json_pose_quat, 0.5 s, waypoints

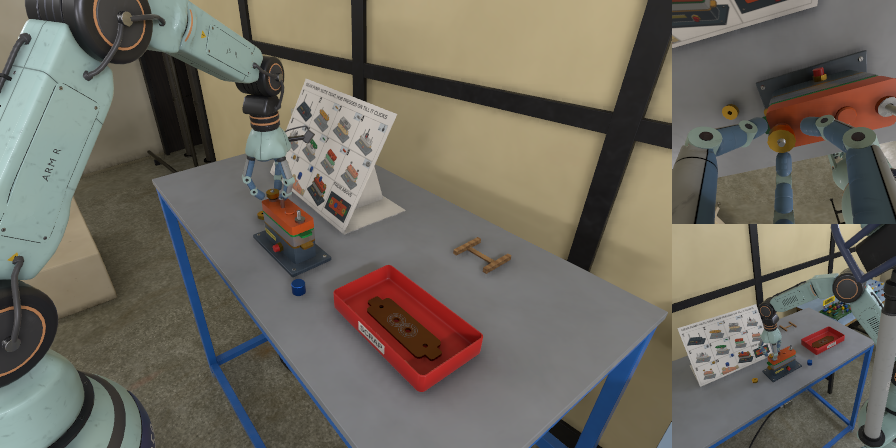R 445 331 127, -1 1 -100, -62 -79 0, 40, tips 0 -28 146, 24 14 146, -24 14 146. Base. Camera 201 -495 568, 36 76 -53, 89 -45 -4
{"arm": {"position": [0.445, 0.331, 0.127], "rotation": [0.003, -0.945, 0.328, 0.004], "gripper": 0.040, "thumb": [0.000, -0.028, 0.146], "index": [0.024, 0.014, 0.146], "middle": [-0.024, 0.014, 0.146]}, "base": [0.000, 0.000, 0.000]}

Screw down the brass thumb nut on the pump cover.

{"arm": {"position": [0.445, 0.330, 0.133], "rotation": [0.003, -1.000, 0.006, 0.002], "gripper": 0.043, "thumb": [0.000, -0.029, 0.146], "index": [0.026, 0.016, 0.147], "middle": [-0.025, 0.014, 0.146]}}
